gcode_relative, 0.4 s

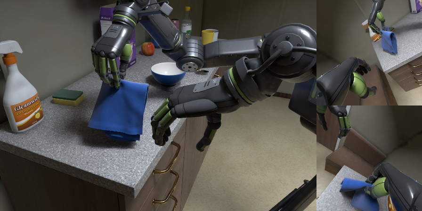R 593 -237 193, 4 2 -100, 76 65 4, 4, tips 13 31 125, 19 50 125, 4 51 126, -13 47 122, -28 49 109. L 531 13 178, 12 -12 -99, -76 63 -17, 49, tips 14 -15 124, 21 -79 125, 3 -79 125, -13 -80 122, -28 -82 109. Camera 709 340 453, -32 -81 -49, -93 36 0

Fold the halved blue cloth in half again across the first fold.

T1 G91 G1 X0.0 Y0.0 Z0.0 A0.0 B0.0 C0.0 S0.0
T2 G91 G1 X0.0 Y0.0 Z0.0 A0.0 B0.0 C0.0 S49.6
